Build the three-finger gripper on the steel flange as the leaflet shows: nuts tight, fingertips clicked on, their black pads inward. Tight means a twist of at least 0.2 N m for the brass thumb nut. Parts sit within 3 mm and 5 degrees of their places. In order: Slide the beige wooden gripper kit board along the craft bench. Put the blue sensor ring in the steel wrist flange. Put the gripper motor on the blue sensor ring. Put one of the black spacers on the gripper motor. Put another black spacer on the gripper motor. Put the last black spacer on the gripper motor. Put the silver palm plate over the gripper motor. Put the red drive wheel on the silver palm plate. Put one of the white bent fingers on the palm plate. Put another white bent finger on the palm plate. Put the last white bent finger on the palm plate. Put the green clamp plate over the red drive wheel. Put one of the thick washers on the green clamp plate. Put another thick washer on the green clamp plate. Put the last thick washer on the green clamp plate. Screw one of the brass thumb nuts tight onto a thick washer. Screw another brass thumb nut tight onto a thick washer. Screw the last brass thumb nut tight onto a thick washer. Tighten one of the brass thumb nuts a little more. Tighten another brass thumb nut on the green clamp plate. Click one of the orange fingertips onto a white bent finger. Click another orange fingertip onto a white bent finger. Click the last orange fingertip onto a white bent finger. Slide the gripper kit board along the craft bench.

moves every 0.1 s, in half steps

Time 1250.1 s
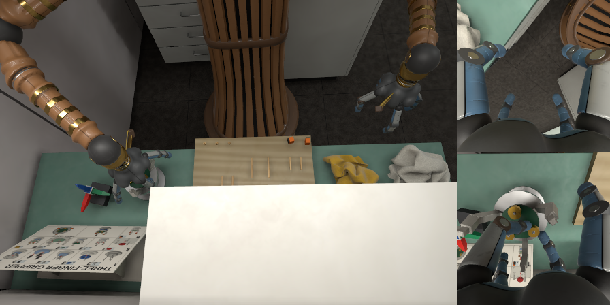C570 R398745319500600500570500428022t500479678i615500677m506521677r384500677e332638392 L613753380500600500400500502150t500585679i585500679m500416679r416500679e631688483

R512456501500490500500m499501500e501470490
R526468499500478500500t500498501i510500495m498503501r490500495
R537482497500470500500t500497501i519500490m496503501r484500491
R541490495500466500500t500497502i520500488m496503502r484500490
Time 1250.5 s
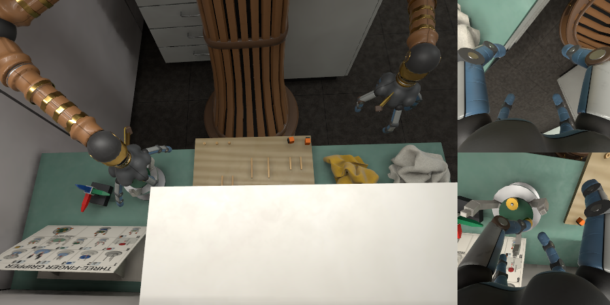C570 R403738318500600500579500439025t500478677i625500673m503523678r375500673e334633389 L613753380500600500400500502150t500585679i585500679m500416679r416500679e631688483

R539496497500468500500t500497501i516500489m497502501r486500490
R532504498500472500500t500498501i513500490r486500490
R522504501500480500500i509500493m499501500r489500491
R510502501i505500495r493500494
